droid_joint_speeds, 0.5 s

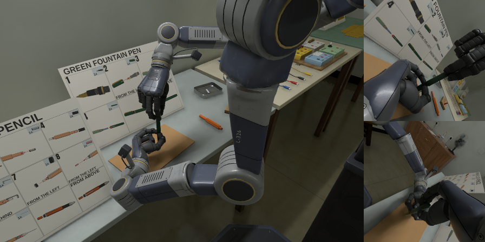R joints -9 52 -54 55 82 -77 -71, 411 161 172, -8 9 -99, -46 88 12, 13, tips 15 33 124, 24 61 126, 7 61 125, -10 40 65, -22 39 59. L joints 75 3 -42 55 94 -85 -27, 408 158 98, 4 -100 5, -99 -3 11, 0, tips 18 -35 106, 19 -55 108, 6 -45 63, -10 -43 57, -20 -38 54. Torso joints 673. Base. Camera -101 520 611, 60 -53 -60, -66 -75 0

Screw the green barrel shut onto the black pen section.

[-0.37, 0.32, 0.04, -0.72, 0.20, -0.46, -1.01, 0.86, 0.000, 0.000, 0.000, 0.000, 0.000, 0.000, 0.000, 0.000, 0.000, 0.000, 0.000, 0.002, 0.000, 0.000, 0.000, 0.00, 0.00, 0.00, 0.01, 0.00, 0.00, 0.00, 1.00, 0.000, 0.000, 0.000, 0.000, 0.000, 0.000, 0.000, 0.000, 0.000, 0.000, 0.000, 0.000, 0.000, 0.000, 0.000, 0.000, 0.000, 0.000, 0.000]
